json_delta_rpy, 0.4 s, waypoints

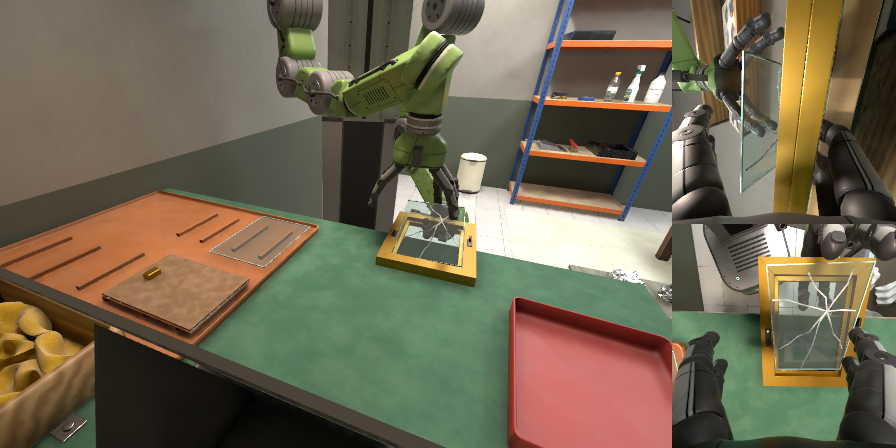R 444 92 93, -15 4 -99, 28 96 -1, 126, tips 18 -79 144, 18 79 144, -18 79 144, -18 -79 144. L 404 155 40, 82 -43 38, 34 -17 -93, 75, tips 18 7 146, 18 -85 142, -18 -90 139, -18 2 144. Base. Camera 1046 -39 340, -89 -3 -45, -5 100 2

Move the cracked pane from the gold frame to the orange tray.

{"right": {"position": {"x": -42.2, "y": 65.2, "z": -18.7}, "rotation": {"roll": 1.9, "pitch": 5.5, "yaw": -2.2}, "thumb": {"thumb_x": 0.0, "thumb_y": 0.1, "thumb_z": 0.0}, "index": {"index_x": 0.0, "index_y": 0.3, "index_z": -0.3}, "middle": {"middle_x": 0.0, "middle_y": 0.1, "middle_z": -0.1}, "ring": {"ring_x": 0.0, "ring_y": 0.1, "ring_z": 0.1}}, "left": {"position": {"x": 0.0, "y": 0.1, "z": 0.0}, "grip": 0.59, "index": {"index_x": 0.0, "index_y": 0.4, "index_z": 0.2}, "middle": {"middle_x": 0.0, "middle_y": -0.6, "middle_z": 0.6}, "ring": {"ring_x": 0.0, "ring_y": -0.7, "ring_z": -0.3}}, "base": {"forward": 0.0, "left": -0.1, "turn_left": 0.0}}
